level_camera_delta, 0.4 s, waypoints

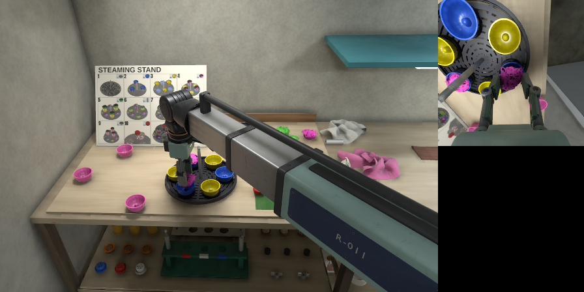R -113 574 724, 1 100 0, -20 0 -98, 41. Base. Camera 1456, -1 55 84, 100 3 0

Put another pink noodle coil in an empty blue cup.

R498507499500500501496 B500500500
